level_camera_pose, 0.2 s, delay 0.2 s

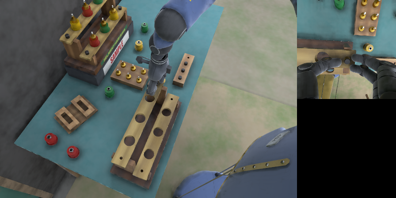R 47 770 520, -1 100 7, 38 -7 92, 23, tips 0 -25 159, 15 22 161, -15 20 160. Base. Camera 944, 2 86 50, 100 -2 0
R512692380499600507538493592023t500500500i500500500m500500500 B500500500

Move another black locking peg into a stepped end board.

R512692380499600507538493592026t500499500i500502499m500504501
